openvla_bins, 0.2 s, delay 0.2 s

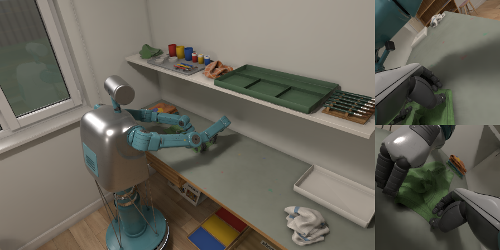R 173 116 1804, 8 84 53, -65 -36 67, 13, tips 15 35 123, 21 61 125, 4 65 124. L 76 168 1738, 10 85 52, -87 -19 46, 17, tips 15 -34 123, 21 -66 126, 4 -66 125. Base. Camera 1875, -9 -85 -52

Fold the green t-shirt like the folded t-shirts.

128 127 128 128 128 128 47 128 127 128 128 129 128 128 128 128 128 128 128 128 128 128 0 130 113 122 127 137 125 128 134 126 128 128 128
